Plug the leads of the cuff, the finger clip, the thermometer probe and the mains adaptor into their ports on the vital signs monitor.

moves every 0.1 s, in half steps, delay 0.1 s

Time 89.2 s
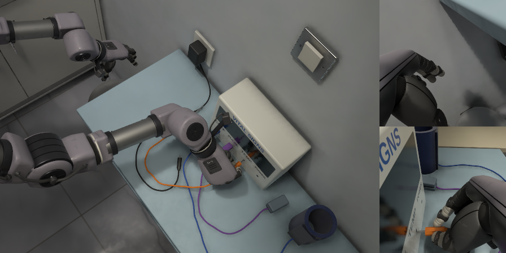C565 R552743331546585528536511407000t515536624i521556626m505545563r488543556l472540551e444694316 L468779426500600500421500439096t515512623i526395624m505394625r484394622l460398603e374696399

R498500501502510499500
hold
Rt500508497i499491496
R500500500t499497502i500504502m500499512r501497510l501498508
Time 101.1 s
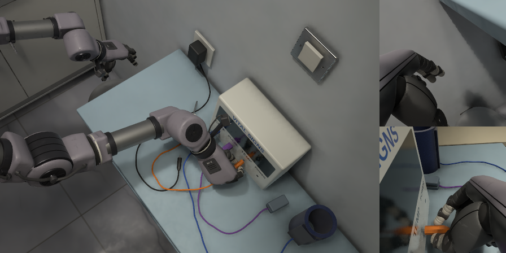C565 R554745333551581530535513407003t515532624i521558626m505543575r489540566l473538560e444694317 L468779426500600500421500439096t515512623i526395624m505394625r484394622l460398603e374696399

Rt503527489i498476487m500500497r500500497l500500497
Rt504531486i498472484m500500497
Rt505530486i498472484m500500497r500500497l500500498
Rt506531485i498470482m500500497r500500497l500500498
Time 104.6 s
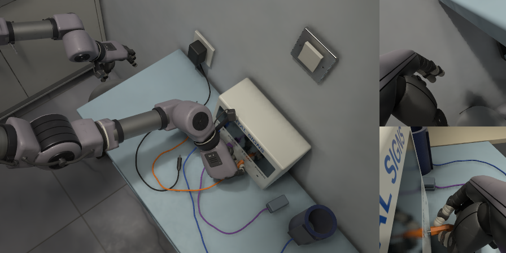C565 R556744334554581523522513403000t507540621i521556624m505545563r488543556l472541551e449687324 L467780425500600500421500439096t515512623i526395624m505394625r484394622l460398603e374696399

R503500501502486499500i500501500
R501498497499484498500
R497488495494480499500t501500500i500500499
R494478494492478498500t501500500
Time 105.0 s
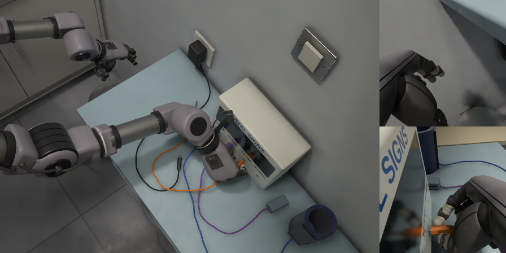C565 R556744334552581528531513406000t506538622i521558625m505545563r488543556l472541551e446691320 L468779426500600500421500439096t515512623i526395624m505394625r484394622l460398603e374696399

R493476493491476496500t501496500i500504500m500500501
R494476490491476496500t504491501i501508501m500499505r500498504l500499504
R491476489489478497500t506491502m500499506r500499505
R489480490489478497500t506493502i500504501m500500506r500499505l500499504
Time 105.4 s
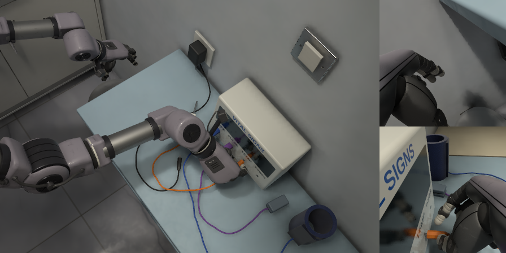C565 R554739332548582531548506412005t508534622i522562625m505545564r488543557l472540551e442696313 L468779426500600500421500439096t515512623i526395624m505394625r484394622l460398603e374696399

R489480490489476497500i500502500m500500506r500499505l500499504
R487480487491476496500t502498501i500501500m500499505r500499505l500499504
R487480487491478496500i500501500r500499504l500499504
R485484488492480498500t501500500l500499502
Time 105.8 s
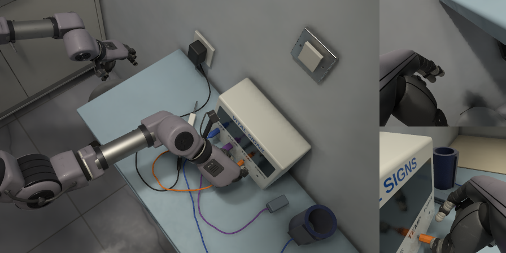C565 R551734330544584533562497422014t514527624i522566625m505544572r489541564l473539557e438700305 L468779426500600500421500439096t515512623i526395624m505394625r484394622l460398603e374696399

R491490494494488499500t501500500m500500501
hold
hold
hold
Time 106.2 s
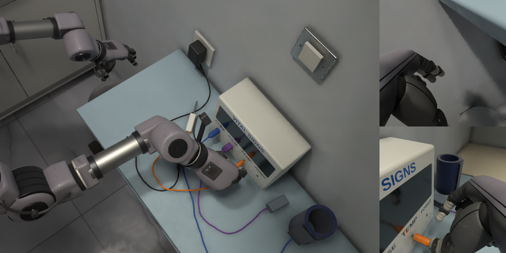C565 R549732328542585533569493428014t515527624i522566625m505543574r489540566l473538559e436702301 L468779426500600500421500439096t515512623i526395624m505394625r484394622l460398603e374696399

Rt499491500i501509500m500495501
Rt496476500i501510500m500499505
Rt496475501i501510500m500503509
Rt497481500i501507500m500503509
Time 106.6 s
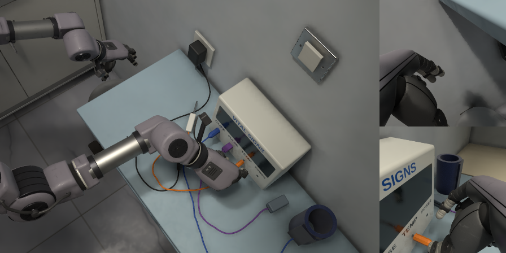C565 R549732328542585533569493428025t513517625i523573626m505540576r489540566l473538559e436701301 L468779426500600500421500439096t515512623i526395624m505394625r484394622l460398603e374696399

Rt498486499m500504509
Rt498488498m500505509
Rt499491498m500506509
Rm500507509
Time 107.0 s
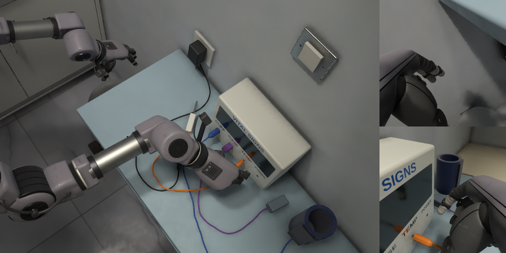C565 R549732328542584533569493428056t510493624i523580626m505546588r489540566l473538559e436701301 L468779426500600500421500439096t515512623i526395624m505394625r484394622l460398603e374696399

Rm500507508
Rm500508508
Rm500509508
Rm500510507
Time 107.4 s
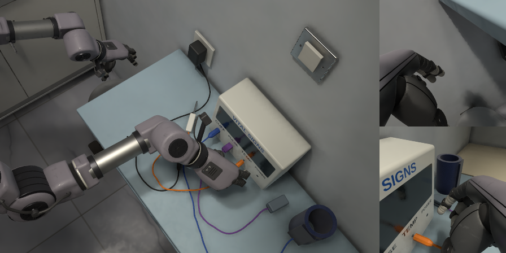C565 R549732328542584533569493428064t509489623i524580626m505555600r489540566l473538559e436701301 L468779426500600500421500439096t515512623i526395624m505394625r484394622l460398603e374696399

R499500498500498500500m500508506
R499500498497492499500m500505505
R496500498494488499500m500503504
R495498496492484498500m500502504
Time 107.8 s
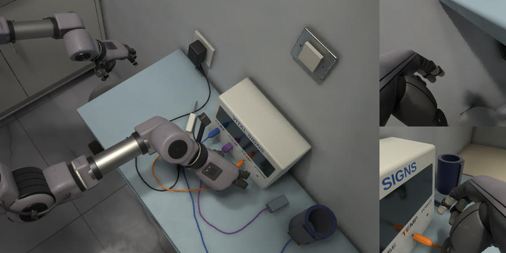C565 R549732328541585533571492430070t509488623i524580626m505565609r489540566l473538559e435702300 L468779426500600500421500439096t515512623i526395624m505394625r484394622l460398603e374696399

R495496496491480496500m500502504
R495498496489478497500m500503504
R495498496489474497500m500503504
R495498496489472497500m500503504
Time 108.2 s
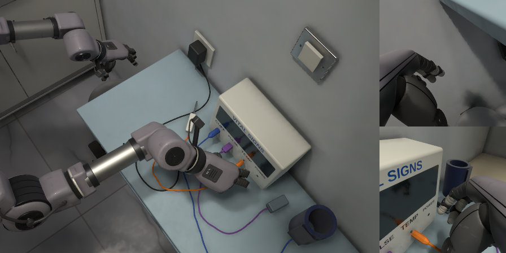C565 R548732327538586533580486442071t509489623i524580626m505568614r489540566l473538559e434702296 L468779426500600500421500439096t515512623i526395624m505394625r484394622l460398603e374696399

R494498494488472496500m500503504
R495500496486470497500m500503504
R495502496486468497500m500504503
R495502496486468497500m500504503
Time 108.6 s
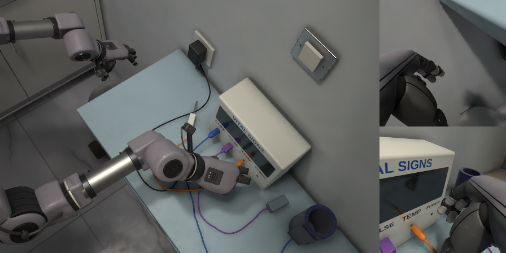C565 R547732326533589532590479463073t509488623i524580626m505573619r489540566l473538559e433702289 L468779426500600500421500439096t515512623i526395624m505394625r484394622l460398603e374696399

R495502496485468495500m500504503
R493504497485466495500m500503503
R492506495486468497500m500504503
R495506496486468497500
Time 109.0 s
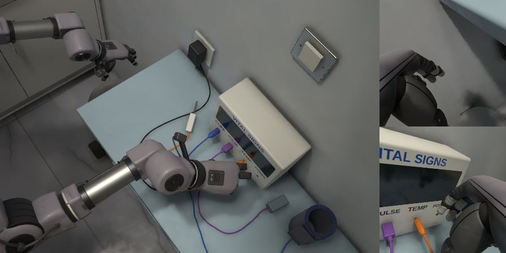C565 R545733325529591529596473489076t509488623i524580626m505578623r489540566l473538559e432701283 L468779426500600500421500439096t515512623i526395624m505394625r484394622l460398603e374696399

R496506498485466495500
R496510498485468495500
R495510496485468498500
R496510498487470498500
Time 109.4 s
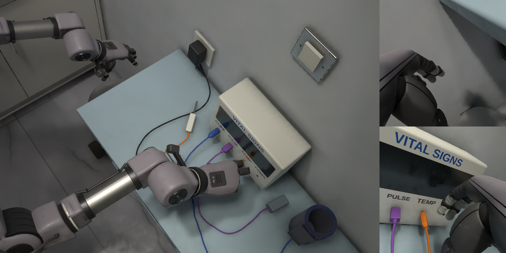C565 R544734325525593525594470516077t509488623i524580626m505581625r489540566l473538559e433700278 L468779426500600500421500439096t515512623i526395624m505394625r484394622l460398603e374696399

R498508497488472496500
R496510498488472496500
R496512500487474498500
R497510499489476497500
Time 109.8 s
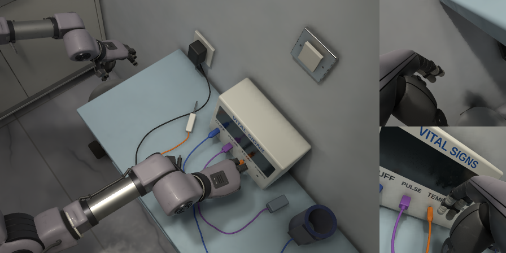C565 R543737324522595521587471540077t509488623i524580626m505581625r489540566l473538559e435697275 L468779426500600500421500439096t515512623i526395624m505394625r484394622l460398603e374696399

R499508498492480498500
R499508498492482498500
R500506500493484500500
hold
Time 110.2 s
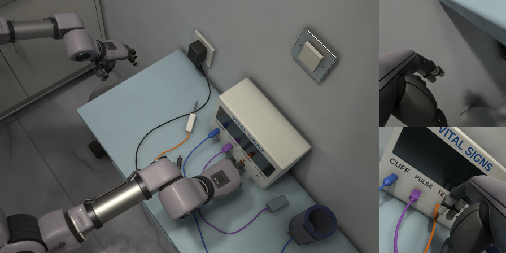C565 R543739324521596517579473556077t509488623i524580626m505581625r489540566l473538559e438696275 L468779426500600500421500439096t515512623i526395624m505394625r484394622l460398603e374696399

R500500500
R500500500500500500500
hold
R500500500
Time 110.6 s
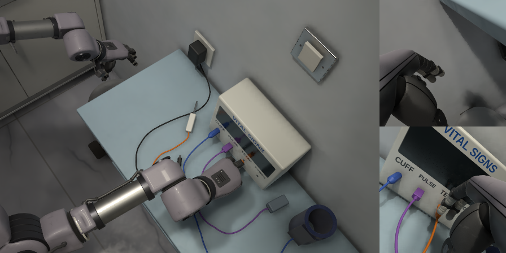C565 R543739324520597516577474559077t509488623i524580626m505581625r489540566l473538559e438695275 L468779426500600500421500439096t515512623i526395624m505394625r484394622l460398603e374696399

hold
R500508500
R501514502
R499516503
R499518503
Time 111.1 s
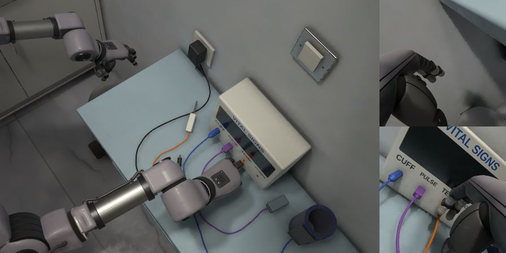C565 R543741324520597516577474559077t509488623i524580626m505581625r489540566l473538559e438695276 L468779426500600500421500439096t515512623i526395624m505394625r484394622l460398603e374696399

R501518502
R504514502499500498500
R504510502
R504508502
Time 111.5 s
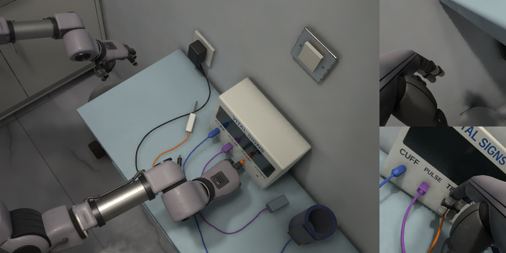C565 R543744324520597516576474559077t509488623i524580626m505581625r489540566l473538559e438696278 L468779426500600500421500439096t515512623i526395624m505394625r484394622l460398603e374696399

R504506502
R504504502
hold
hold
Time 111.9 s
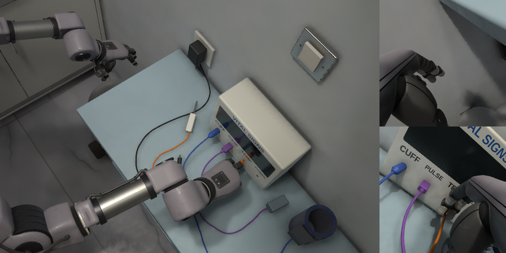C565 R544746325521597516576474559077t509488623i524580626m505581625r489540566l473538559e439696279 L468779426500600500421500439096t515512623i526395624m505394625r484394622l460398603e374696399

hold
R502500503
R505500504
R506500506
R506500506
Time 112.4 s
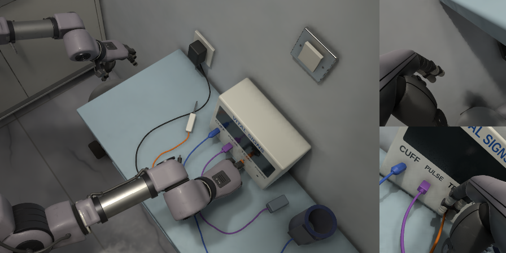C565 R544746325521597516576474559077t509488623i523580626m505580625r489540566l473538559e439696280 L468779426500600500421500439096t515512623i526395624m505394625r484394622l460398603e374696399

R506500506i500503500
R506498506i501505500m500503501
R507498507i501508500m500506501
R508498509i501511500m500508501
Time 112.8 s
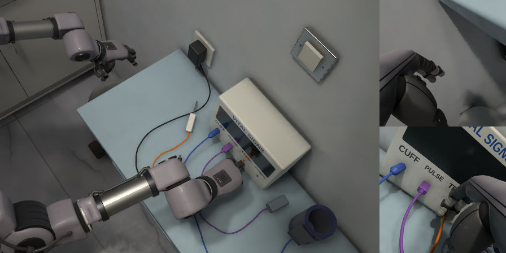C565 R545746326521597516577474559074t509488623i523577625m505578625r489540566l473538559e440696282 L467780426500600500421500439096t515512623i526395624m505394625r484394622l460398603e374696399

R510498508i501513499m500511501
R514498510i501514499m500514502
Ri501515500m500516501
R515496512i501513500
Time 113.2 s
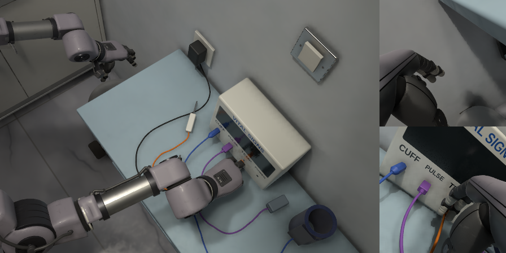C565 R545747326520597516576474559075t509488623i523579625m505577625r489540566l473538559e441696283 L467780426500600500421500439096t515512623i526395624m505394625r484394622l460398603e374696399

R518496515
R519494516i501512500
Ri501512500m500516502
Ri501511500m500516502
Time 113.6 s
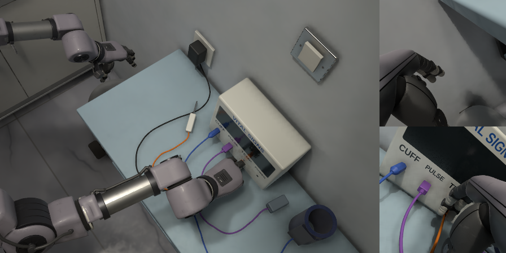C565 R545747326520597516576474559074t509488623i523578625m505577624r489540566l473538559e441696283 L467780425500600500421500439096t515512623i526395624m505394625r484394622l460398603e374696399

Rm500516502
Rm500516502
Ri501511501m500516502
R516494514
R515494512m500516502
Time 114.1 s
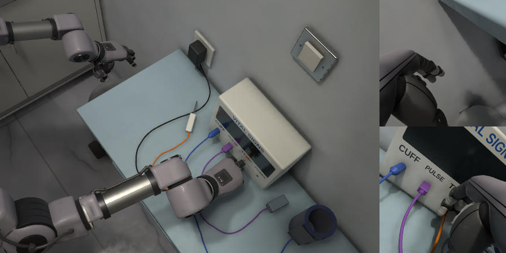C565 R545746326520597516576474559073t509488623i523577625m505576624r489540566l473538559e441696283 L467780425500600500421500439096t515512623i526395624m505394625r484394622l460398603e374696399

R515494509i501512500
R514492508i501514500
hold
Ri501515500
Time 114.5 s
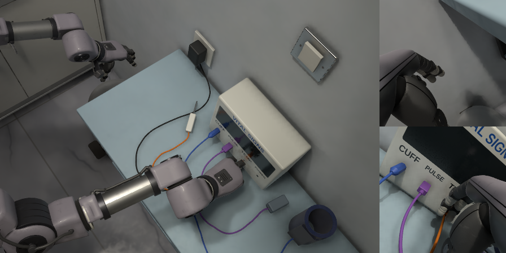C565 R545746326520597516576474559074t509488623i523578625m505577624r489540566l473538559e441696283 L467780426500600500421500439096t515512623i526395624m505394625r484394622l460398603e374696399

R514490510
Rm500516502
Ri501515500
hold
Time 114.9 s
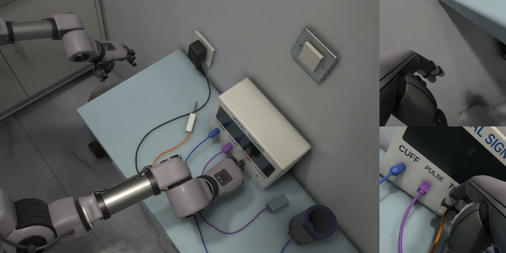C565 R545746326520597515576475559075t509488623i523579625m505578624r489540566l473538559e441696283 L467780426500600500421500439096t515512623i526395624m505394625r484394622l460398603e374696399

Rm500516501
hold
Ri501515499
R515490512
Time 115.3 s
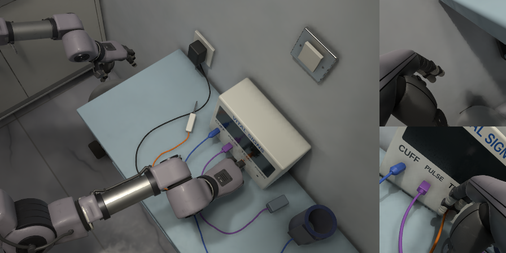C565 R545746326520597515577475559076t509488623i523580625m505579624r489540566l473538559e441696283 L467780426500600500421500439096t515512623i526395624m505394625r484394622l460398603e374696399

hold
R514488510i501512500
Ri501507501m500511502
Ri500503501m500508502
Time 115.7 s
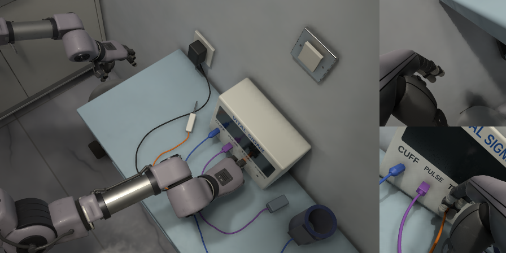C565 R545746326520597515577475559080t509488623i524584625m505582625r489540566l473538559e441696283 L467780426500600500421500439096t515512623i526395624m505394625r484394622l460398603e374696399

R512490509i500500501m500506502
Ri500498500m500506502
R510490508i500497500
Ri500497499m500508501
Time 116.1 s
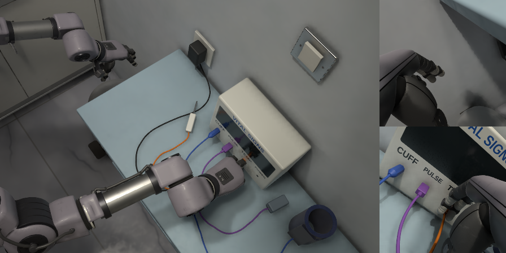C565 R546745327520597515577475559077t509488623i524581626m505579626r489540566l473538559e441695283 L467780426500600500421500439096t515512623i526395624m505394625r484394622l460398603e374696399

Rm500510500
Ri500499498m500510499
Ri500500499m500509498
Ri500501500m500510499
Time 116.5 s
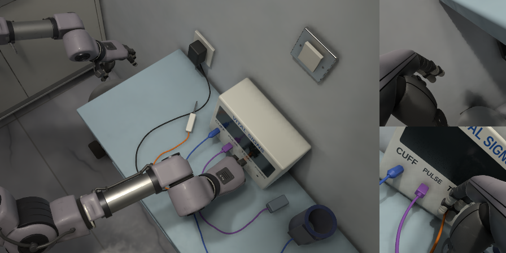C565 R546745327520597515577475559076t509488623i523579624m505578625r489540566l473538559e441695283 L467780426500600500421500439096t515512623i526395624m505394625r484394622l460398603e374696399

Ri500501501m500512500
Ri500500502m500513501
Ri500498502m500514501
Rm500514502
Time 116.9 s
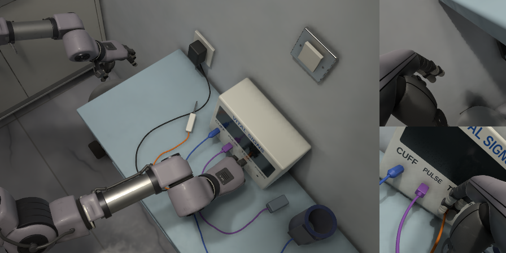C565 R546745326520597515577475559077t509488623i523580626m505580624r489540566l473538559e441695283 L467780426500600500421500439096t515512623i526395624m505394625r484394622l460398603e374696399

Ri500499501m500513502
Ri500500499
hold
R507496507i500504498m500514501
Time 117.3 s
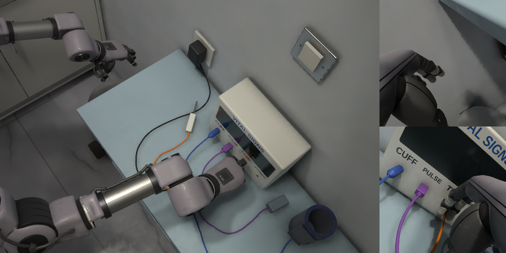C565 R546745326520597515577475559076t509488623i523579626m505579625r489540566l473538559e441695283 L467780426500600500421500439096t515512623i526395624m505394625r484394622l460398603e374696399

Ri501504498m500515501
R508496509i501505498m500515501
R511496510i501506500
R512496512i500504501
